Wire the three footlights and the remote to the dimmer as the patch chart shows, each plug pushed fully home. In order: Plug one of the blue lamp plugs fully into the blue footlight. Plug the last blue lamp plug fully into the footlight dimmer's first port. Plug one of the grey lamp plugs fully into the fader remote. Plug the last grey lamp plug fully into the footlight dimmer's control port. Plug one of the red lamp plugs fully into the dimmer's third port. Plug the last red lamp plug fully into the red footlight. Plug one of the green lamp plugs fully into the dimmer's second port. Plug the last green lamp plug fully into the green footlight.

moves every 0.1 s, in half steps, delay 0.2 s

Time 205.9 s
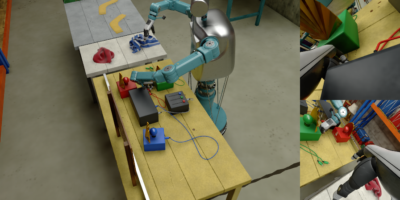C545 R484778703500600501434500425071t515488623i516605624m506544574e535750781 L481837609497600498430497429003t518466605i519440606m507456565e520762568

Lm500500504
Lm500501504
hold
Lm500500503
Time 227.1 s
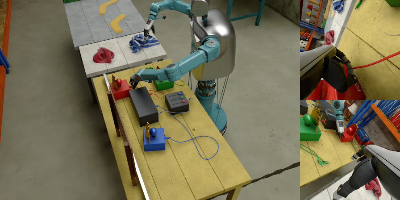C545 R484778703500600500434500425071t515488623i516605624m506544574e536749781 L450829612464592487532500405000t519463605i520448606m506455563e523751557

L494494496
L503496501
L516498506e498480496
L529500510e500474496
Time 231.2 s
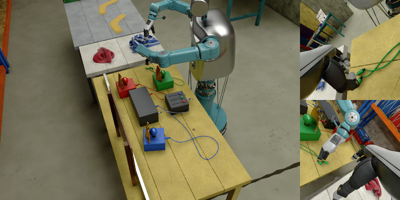C545 R484778703500600501434500425071t515488623i516605624m506544574e535749781 L485819671492599507438500422011t518471607i517435608m506457574e511754597

L503506501
L499500498500500500500
hold
hold
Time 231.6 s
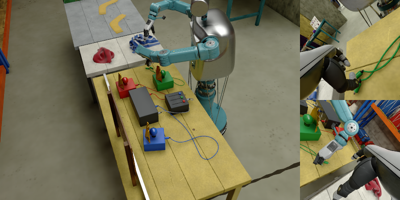C545 R484778703500600501434500425071t515488623i516605624m506544574e535749781 L487825674494600506431500428011t518471607i517435608m506457574e512758604

L501500502
hold
L500500500
hold
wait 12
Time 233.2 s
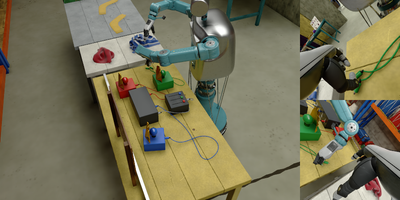C545 R484778703500600501434500425071t515488623i516605624m506544574e535749781 L487825674494600506431500428011t518471607i517435608m506457574e512758605

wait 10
L500522500500502500500t500502500i500498500e506524508
L499544503500504500500e511542519
L499550503500504500500e515542522
L498542501e513534518
L500534500e511524514
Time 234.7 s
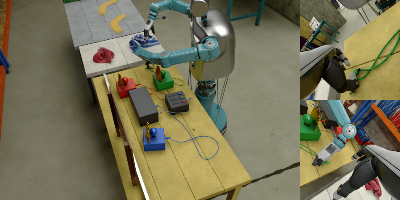C545 R484778703500600501434500425071t515488623i516605624m506544574e535749781 L487831674494600506429501429013t517473607i517433608m506456574e514762607

L502528499e508516512
L500516500
Lt500501500
hold
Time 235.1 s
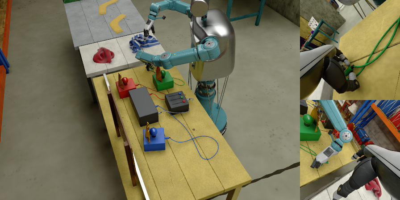C545 R484778703500600501434500425071t515488623i516605624m506544574e535749781 L487837674494600506429500430013t517473606i517433608m506456574e516768610

Lt500502501
Lt500500502i500502500
Lt500497501i500505500
L502506499500502500500
Lt500496501i500505500
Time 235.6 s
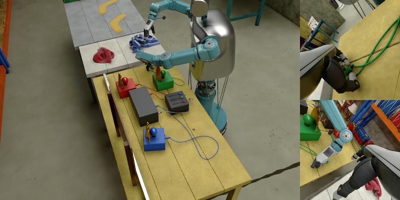C545 R484778703500600501434500425071t515488623i516605624m506544574e535749781 L487837674494600506429500430013t517473605i517433608m506456574e516768610

Lt500501501i501505500
Li501505500
Lt500502501i501505500
Li500505500
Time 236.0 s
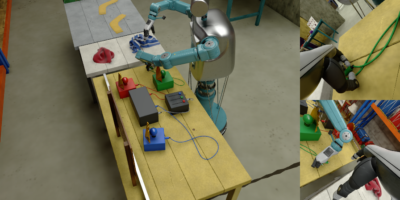C545 R484778703500600501434500425071t515488623i516605624m506544574e535749781 L486837674494600506429500430009t517471605i518439608m506456574e516768610

Li500505500
Li500505500
Li501505500
Lt500500501i500501499
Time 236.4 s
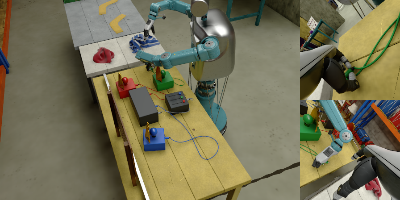C545 R484778703500600501434500425071t515488623i516605624m506544574e535749781 L487837674494600506428500430007t517473605i519445608m506456574e516768610

Lt500497500i500502498m500500499
Lt501494499i501504497m500500497
Li501505497
Lt500495499m500500497
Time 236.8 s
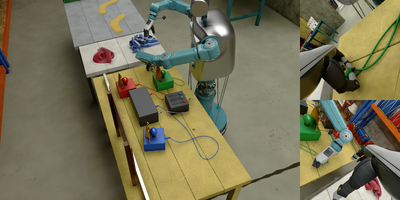C545 R484778703500600501434500425071t515488623i516605624m506544574e535749781 L487837674494600506429500430006t517473605i519447608m506456574e516768610

L504506503t500496499i501507497m500500497
Lm500500497
Lm500500497
hold
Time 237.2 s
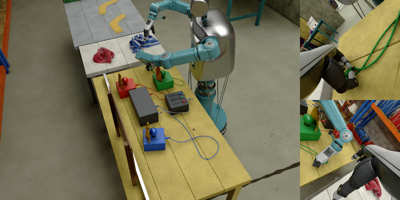C545 R484778703500600501434500425071t515488623i516605624m506544574e535749781 L486837674494600506429500430003t517469605i519446608m506456570e516768610

L504506503t501496499i502509496m500500497
L504498503
L505488502
L503472501t500496497m500500497
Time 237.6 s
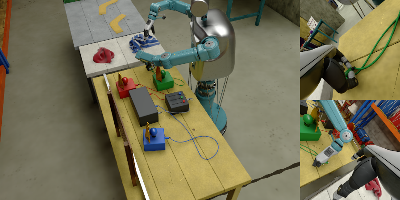C545 R484778703500600501434500425071t515488623i516605624m506544574e535749781 L486837674494600506428500430002t518468606i519445609m507456567e516768610

L500456500
L501450497t500495497i500511494m500499498
L502454499
L500472500
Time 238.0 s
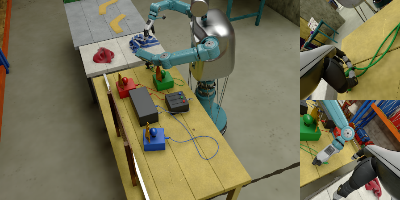C545 R484778703500600501434500425071t515488623i516605624m506544574e535749781 L487831674494600506428500430002t518467607i520445610m507456564e515765607

hold
hold
hold
hold
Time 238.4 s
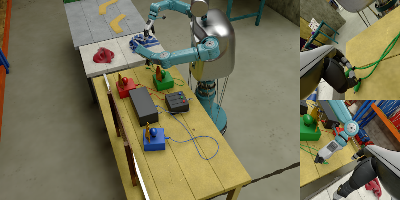C545 R484778703500600501434500425071t515488623i516605624m506544574e535749781 L487825674494600506428500430002t518467607i518445610m507455563e513762605

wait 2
L500520500
L500538500499500498500
L503544501
L501540502497500499500
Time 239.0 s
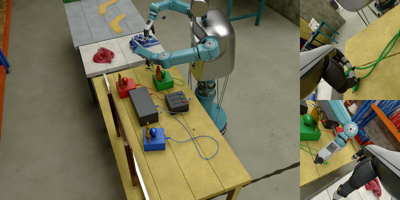C545 R484778703500600501434500425071t515488623i516605624m506544574e535749781 L487828674494600506428500430002t518467607i518445610m507455563e514763606

L500534500
L499526498
L499514498
L500504500
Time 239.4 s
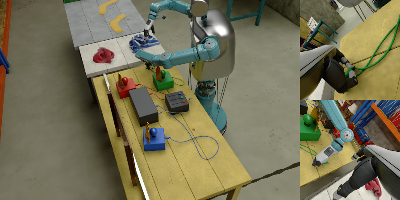C545 R484778703500600501434500425071t515488623i516605624m506544574e535749781 L487836674495600505428500430002t518467607i518445610m507455563e516767610

hold
hold
Li502510494
Lt500498498i501504496m500501503
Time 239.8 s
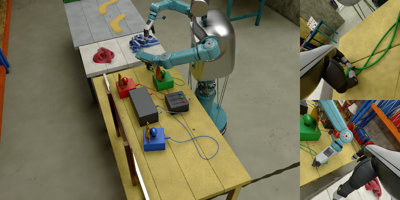C545 R484778703500600501434500425071t515488623i516605624m506544574e535749781 L487836674495600505428500430002t518467607i518445610m507455563e516768611

Lt500502500i500495497m500500506
Lt499504500i499491498m500501510
Li499491498
Lt499504501
Lt500503501i500498500m500500502
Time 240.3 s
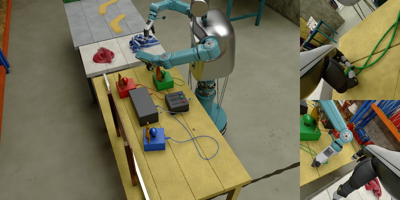C545 R484778703500600501434500425071t515488623i516605624m506544574e535749781 L487837674495600505428500430005t518468606i518440608m507456569e516768611

Lt500503501
L499504498
L497506499495500504500
L497508499495500507500
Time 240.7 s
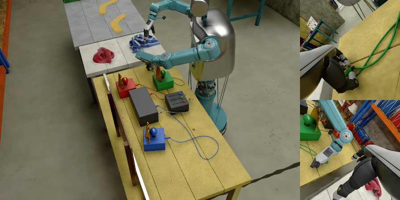C545 R484778703500600501434500425071t515488623i516605624m506544574e535749781 L487837674495600505428500430010t517470606i518435607m507457574e516768611

hold
Lt500503502
hold
hold
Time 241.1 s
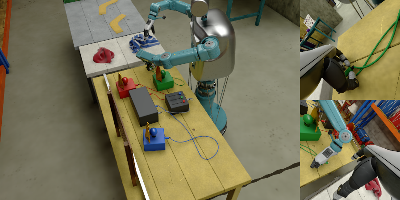C545 R484778703500600501434500425071t515488623i516605624m506544574e535749781 L487837674492600502428496430009t518470605i518435607m507457574e516768610

hold
Li500501501
Lt500503503
hold
L499504498503500496500i499501501
L501502502505500493500t499503502
L507502505509500491500
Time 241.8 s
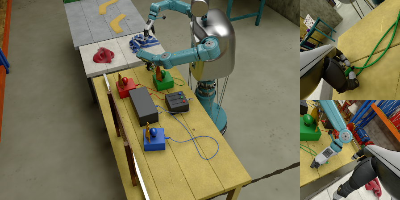C545 R484778703500600501434500425071t515488623i516605624m506544574e535749781 L487837674492600503428496430009t518470606i518436608m507457574e516768610

L512504510511500490500t499503502i500500499
L508508507509500491500
Li500499499
L504512505t499499500
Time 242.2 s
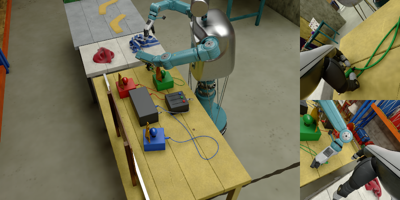C545 R484778703500600501434500425071t515488623i516605624m506544574e535749781 L488836675497600508429503430012t518473608i517436609m507457574e516769611

hold
Lt499498500
L506512504501500497500
Lt499498500
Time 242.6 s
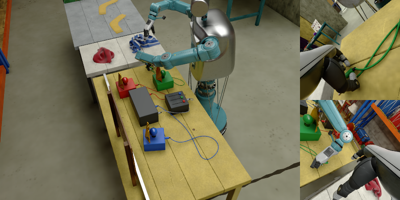C545 R484778703500600501434500425071t515488623i516605624m506544574e535749781 L488836675498600509429505430012t518473607i518435608m507457574e517769611

hold
Lt499497500
hold
L504504505500500500500
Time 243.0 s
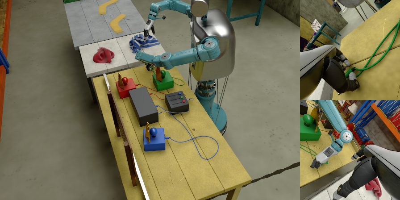C545 R484778703500600501434500425071t515488623i516605624m506544574e535749781 L488836675498600509429505430012t517472606i518435608m507457574e517769611

L501496502497500504500t500497501e494488496
L497494499495500504500e494486496
Lt500498500e497492499
Lt501500500
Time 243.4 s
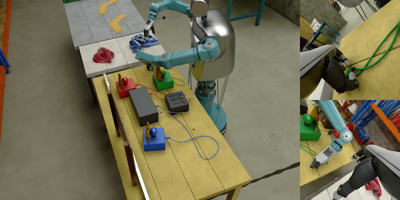C545 R484778703500600501434500425071t515488623i516605624m506544574e535749781 L488836675497600507429503430010t517471606i518435608m507457574e516768611

Lt500501500
hold
Lt500501500
Le494486501
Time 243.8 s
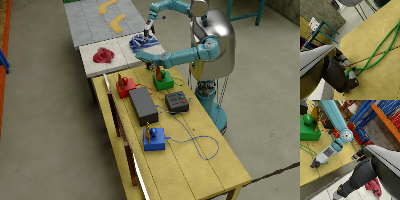C545 R484778703500600501434500425071t515488623i516605624m506544574e535749781 L488836675496600506429502430008t517469607i518435608m507457574e516767611

Le490476503
Le492474506
Le493474508
Le494474510
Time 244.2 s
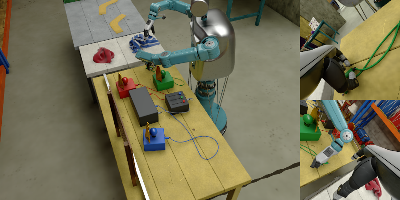C545 R484778703500600501434500425071t515488623i516605624m506544574e535749781 L488836675496600506429502430009t517470607i518435608m507457574e515765611

Le494476510
hold
hold
hold
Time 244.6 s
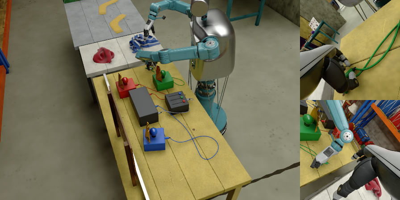C545 R484778703500600501434500425071t515488623i516605624m506544574e535749781 L488836675496600506429502430009t517470607i518435608m507457574e514759612

hold
L504500505498502501500
L511500508
L512500512499500503500
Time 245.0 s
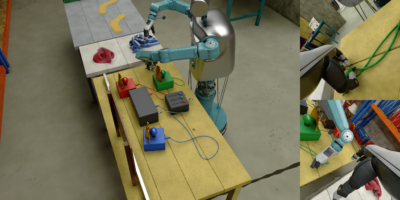C545 R484778703500600501434500425071t515488623i516605624m506544574e535749781 L488836675496600506429502430009t517470607i518435608m507457574e514759613

L512502510
L505504506500500500500
L498506501501500497500e505518502
L497508499e505522502
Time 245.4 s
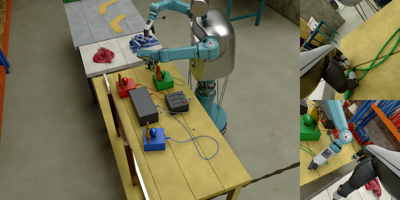C545 R484778703500600501434500425071t515488623i516605624m506544574e535749781 L490836677495600506429500430009t517470607i518435608m507457574e513758613

L498510496502500499500e505518502
L499506498e504510503
Le501506502
L500504500t500501500
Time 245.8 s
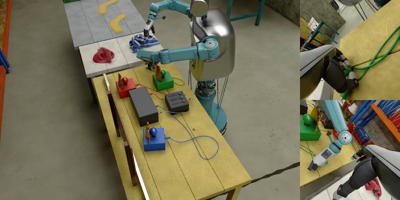C545 R484778703500600501434500425071t515488623i516605624m506544574e535749781 L490837677496600506428502430009t517470607i518435608m507457574e514761613

hold
hold
Li500500501
hold
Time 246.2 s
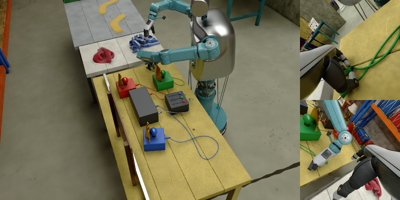C545 R484778703500600501434500425071t515488623i516605624m506544574e535749781 L490837677496600507428502430009t517470606i518435607m507457574e515762613

Lt500499501i500502501
Lt500495500i500505500
hold
Li500505500
Li500504500
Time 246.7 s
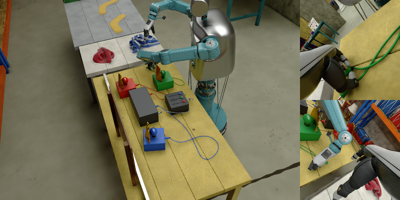C545 R484778703500600501434500425071t515488623i516605624m506544574e535749781 L490837677496600507428502430006t517469606i518438607m507457574e515762613

Lt500501500i500500501
Lt500500499i500502499m500500499
Lt501496498i501504498m500500497
L500502500t501495498i501506498
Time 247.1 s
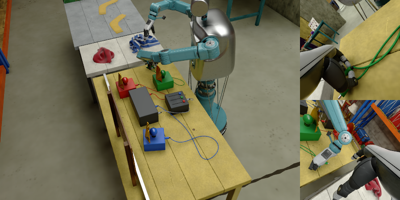C545 R484778703500600501434500425071t515488623i516605624m506544574e535749781 L490837677496600507429502430003t517467606i518441608m507457574e515762613

L500492500m500500497
L499480498t501495498m500500497
L499466498i501505498m500500497e493488481
L500458500m500500497e492488479
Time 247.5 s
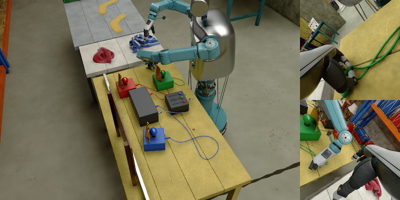C545 R484778703500600501434500425071t515488623i516605624m506544574e535749781 L490836677496600507428502430002t518467606i519442607m507457571e514761613

L501454502t500495498m500500497e493488481
L501458502e495488485
L500476500m500500497e496494493
hold
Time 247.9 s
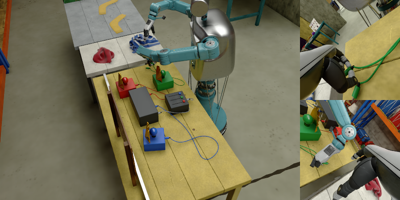C545 R484778703500600501434500425071t515488623i516605624m506544574e535749781 L490827677496600507428502430002t518466606i519442608m507456567e513758609

L500500500
Lm500499498
hold
hold
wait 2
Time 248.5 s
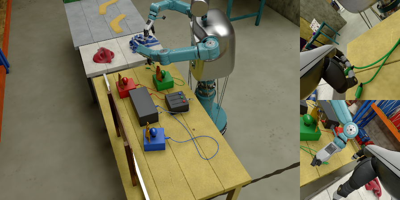C545 R484778703500600501434500425071t515488623i516605624m506544574e535749781 L490825677496600507428502430002t518466606i519442608m507456563e513758607

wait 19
R496500500 L500498500
R476498496505494497500 L493492499499492498500t501492496i501507496
R452494492513490496500 L485486496499482498500i501508496e498504483
R429492488520484495500 L479480493499474498500t501491496e498506470
R417492485522482496500 L479476493497468499500e497502466
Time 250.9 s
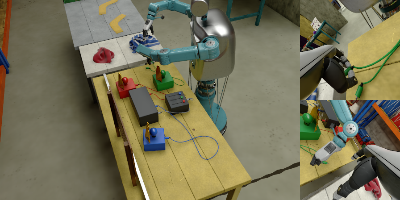C545 R480777703501600503436503423071t515488623i516605624m506544574e533749779 L489824677496600506431502427002t518466606i518442607m507455563e512757607

R412492483522480496500 L478470495497468499500e497490470
R410492484523480498500 L478470495499468498500e496484473
R410492484523480498500 L474472493499468498500e497480475
R414492484523480498500 L474474493499468498500e498480477
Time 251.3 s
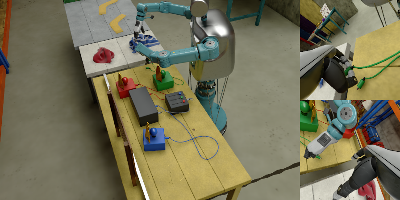C545 R463776700504598519448518417071t515488623i516605624m506544574e518748765 L484818676496600504450501414002t518466606i518442607m507455563e512757601

R429492486521482501500 L476474492499468498500e498478477
R446494491516488501500 L477476494499466498500
R471496496510494502500 L477472494500468500500
L477472494499470498500
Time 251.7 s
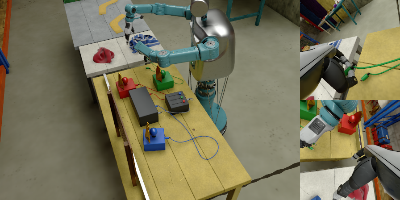C545 R446774698502594534460532414071t515488623i516605624m506544574e507741745 L479813674497600502472501404002t518466606i518442607m507455563e511753596

L479476494499474498500
L485484496499480498500
L490490498500488500500
hold
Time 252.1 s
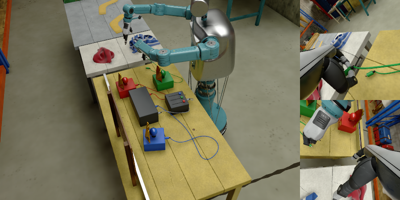C545 R444773698501593537461535415071t515488623i516605624m506544574e505739740 L474807673498600501493501400002t518466606i518442607m507455563e511748592

L500500500
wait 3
R499500498
R501500497
hold
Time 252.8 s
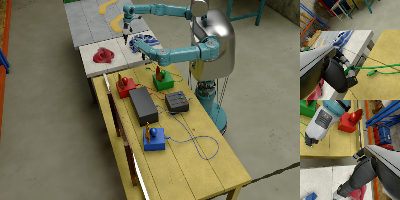C545 R444773698501593537461535415071t515488623i516605624m506544574e505739740 L473807673498600501497501400002t518466606i518442607m507455563e511747592

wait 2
B500501501
B500507509
B500518523
L499500494500500500500 B501530538
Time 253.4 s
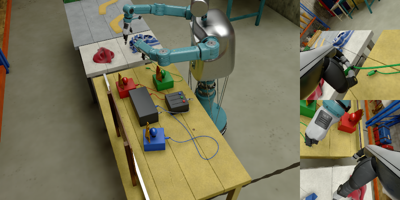C545 R444773697501593537461534415071t515488623i516605624m506544574e505739740 L473807673498600501497500400002t518466606i518442607m507455563e511747591

B500540551
B500547561
B499551567
L503498501 B499552568
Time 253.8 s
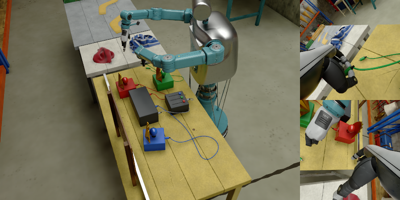C545 R441774668497593537470534411071t515488623i516605624m506544574e498739717 L473807647498600500508500400002t518466606i518442607m507455563e519747570

B499549564
B499544557
B500535547
B500525533
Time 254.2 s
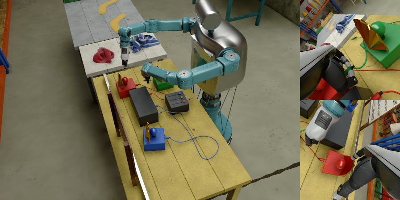C545 R446773612489593536489535407071t515488623i516605624m506544574e491739672 L482807598498600500528501404002t518466606i518442608m507455563e542747533

B500513518
hold
hold
hold
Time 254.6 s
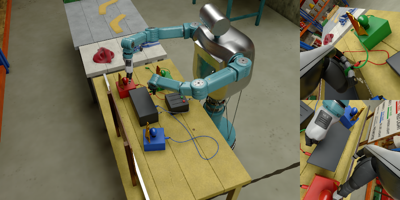C545 R453773583485593535499535406071t515488623i516605624m506544574e491739648 L490807574498600500538501408002t518466606i518442608m507455563e558747515

hold
hold
hold
hold
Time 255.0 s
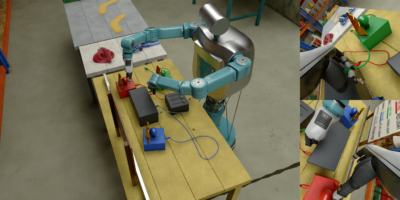C545 R453773584485593534499535406071t515488623i516605624m506544574e491739649 L490807575498600499538500408002t518466606i518442608m507455563e557747516

hold
hold
hold
R497522490 L515516504499498503500
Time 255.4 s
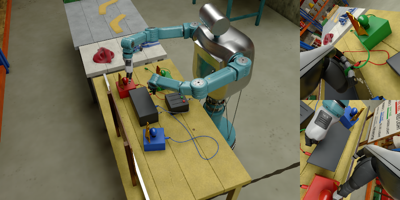C545 R453773584485593534499535406071t515488623i516605624m506544574e491739649 L490807575498600499538500408002t518466606i518442608m507455563e557747516

R497546479 L528532507497498504500
R495564471 L526546503
R494572470 L514554502
R493578468 L507560501
